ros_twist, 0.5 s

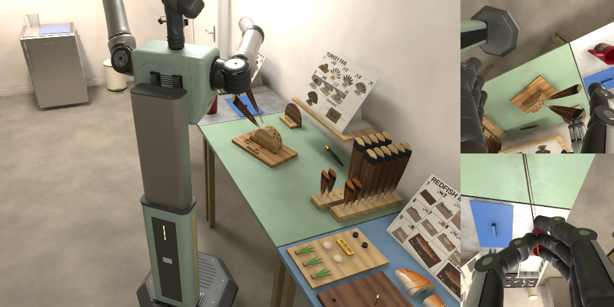R 731 -64 359, 6 22 -97, -82 57 8, 0, tips 0 -9 144, 23 6 146, 0 7 146, -23 7 146. L 479 202 563, 0 0 -100, 99 16 0, 126, tips 0 76 145, 23 -74 147, 0 -74 147, -23 -74 147. Base. Camera -1193 -636 1120, 80 26 -54, 32 -95 1

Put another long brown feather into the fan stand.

right_twist: {linear: {x: 0.009, y: 0.016, z: -0.014}, angular: {x: -0.01, y: 0.00, z: 0.00}}
right_gripper: {position: 0.000}
right_thumb: {thumb_x: 0.000, thumb_y: 0.000, thumb_z: 0.000}
right_index: {index_x: 0.000, index_y: 0.000, index_z: 0.000}
right_middle: {middle_x: 0.000, middle_y: 0.000, middle_z: 0.000}
right_ring: {ring_x: 0.000, ring_y: 0.000, ring_z: 0.000}
left_twist: {linear: {x: 0.000, y: 0.000, z: 0.000}, angular: {x: 0.00, y: 0.00, z: 0.00}}
left_gripper: {position: 0.126}
left_thumb: {thumb_x: 0.000, thumb_y: 0.000, thumb_z: 0.000}
left_index: {index_x: 0.000, index_y: 0.000, index_z: 0.000}
left_middle: {middle_x: 0.000, middle_y: 0.000, middle_z: 0.000}
left_ring: {ring_x: 0.000, ring_y: 0.000, ring_z: 0.000}
cmd_vel: {linear: {x: 0.000, y: 0.000}, angular: {z: 0.000}}
